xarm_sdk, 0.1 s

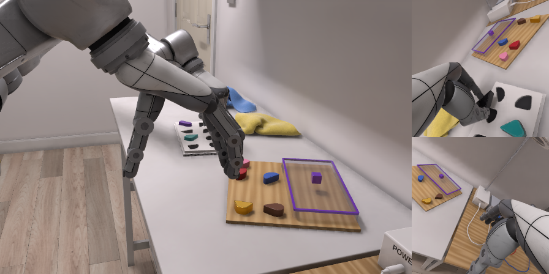R 503 -328 1023, 0 0 -100, 100 0 0, 104, tips 9 -10 133, 25 112 135, 7 113 135, -11 113 131. L 639 261 867, 4 -2 -100, -83 55 -4, 9, tips 16 -32 134, 17 -67 135, 7 -48 67, -11 -46 61. Base. Camera 469 -773 1235, 14 92 -37, 99 -14 2
right.set_servo_cartesian([503.5, -327.9, 1022.7, -179.9, -0.2, 90.3])
right.set_gripper_position(850)
right.move_thumb(8.8, -9.9, 133.1)
right.move_index(24.9, 112.3, 134.9)
right.move_middle(6.5, 112.7, 135.3)
right.move_ring(-11.4, 113.1, 131.3)
left.set_servo_cartesian([638.9, 260.7, 866.7, -177.6, 0.0, -123.4])
left.set_gripper_position(76)
left.move_thumb(15.5, -32.1, 134.1)
left.move_index(16.5, -66.6, 135.4)
left.move_middle(7.2, -48.4, 67.4)
left.move_ring(-10.7, -46.5, 60.6)
base.move(0.0, 0.0, 0.0)

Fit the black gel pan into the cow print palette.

right.set_servo_cartesian([503.4, -328.1, 1022.7, -179.9, -0.2, 90.3])
right.move_index(24.9, 112.2, 134.9)
right.move_ring(-11.4, 113.0, 131.4)
left.set_servo_cartesian([635.7, 323.9, 867.4, -178.1, 0.3, -130.9])
left.set_gripper_position(0)
left.move_thumb(17.3, -51.4, 128.1)
left.move_index(19.5, -47.6, 128.6)
left.move_middle(7.1, -48.3, 67.7)
left.move_ring(-10.7, -45.8, 60.9)
base.move(-0.1, 0.0, 0.0)
